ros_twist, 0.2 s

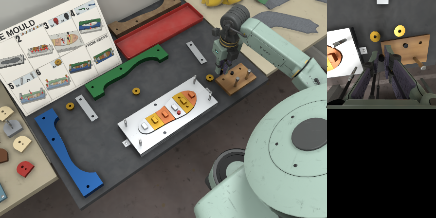R 581 -301 93, 0 0 -100, -17 -99 0, 11. Base. Camera 143 312 1038, 39 -31 -87, -60 -80 2

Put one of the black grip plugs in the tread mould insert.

twist: {linear: {x: 0.027, y: 0.227, z: 0.072}, angular: {x: -0.04, y: 0.01, z: 0.73}}
gripper: {position: 0.000}
cmd_vel: {linear: {x: 0.000, y: 0.000}, angular: {z: 0.00}}
